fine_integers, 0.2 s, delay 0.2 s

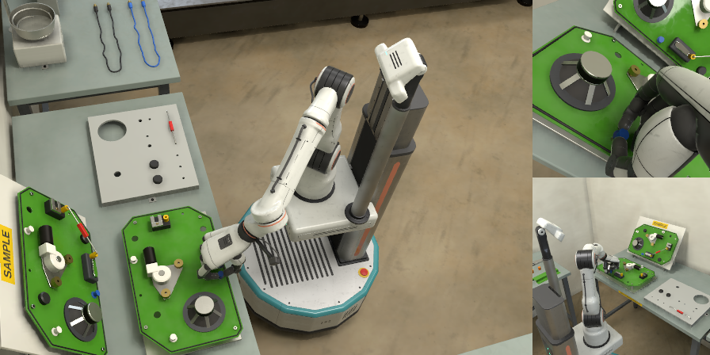R 479 352 43, 0 0 -100, 100 4 0, 3, tips 24 48 154, 26 82 157, 9 63 93, -14 59 83, -31 57 76. Base. Camera 689 1105 1601, -23 -55 -80, -96 26 9
47893,35225,4251,21786,22614,-56,275,2433,4819,15425,2554,8174,15697,925,6272,9339,-1444,5918,8333,-3078,5737,7564,0,0,0

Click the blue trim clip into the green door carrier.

47945,35321,3681,21786,22614,-56,0,2533,5319,15225,2654,7674,15497,925,6372,9039,-1444,6018,8034,-3078,5837,7365,-7,3,5
